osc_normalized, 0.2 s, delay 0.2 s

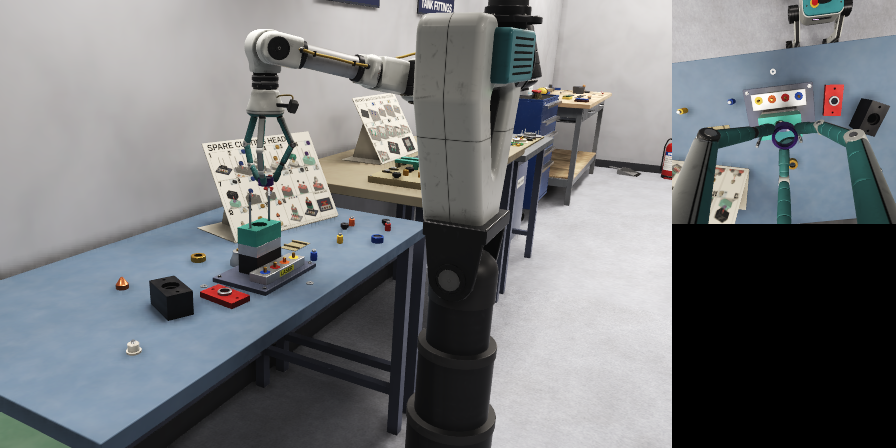R 566 -274 246, -1 0 -100, 59 80 0, 30, tips 0 -20 199, 19 11 199, -19 11 199. Base. Camera -237 823 548, 47 -84 -29, -87 -49 3

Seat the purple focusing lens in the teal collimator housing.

[0.009, -0.002, -0.194, 0.000, 0.000, 0.000, 0.82, 0.000, 0.000, 0.000, 0.000, 0.000, 0.000, 0.000, 0.000, 0.000, 0.000, 0.000, 0.000]
